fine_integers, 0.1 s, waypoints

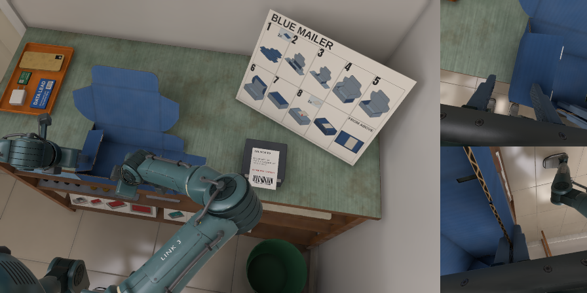R 399 -83 35, -1 43 -90, -100 -4 -1, 3. L 427 50 103, 34 2 -94, 5 -100 -1, 57. Base. Camera 156 -402 984, 40 7 -92, 19 -98 1
39866,-8298,3459,-20159,19308,4409,257,42694,4997,10330,-30783,-686,-5453,5729,0,0,0

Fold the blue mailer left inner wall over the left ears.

39742,-8285,3218,-20284,19372,4524,0,42652,4635,9763,-30795,-588,-5536,5801,-52,25,-4
